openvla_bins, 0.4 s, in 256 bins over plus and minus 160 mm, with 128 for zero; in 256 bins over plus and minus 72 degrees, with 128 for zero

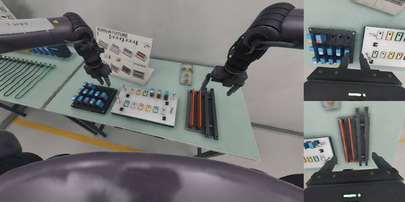R 302 -50 509, 0 54 84, 97 20 -12, 110. L -261 -101 603, 0 54 84, 97 20 -13, 31. Base. Camera 603, 0 -54 -84

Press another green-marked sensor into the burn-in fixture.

127 128 128 128 128 128 255 63 133 134 128 128 128 72 128 128 128
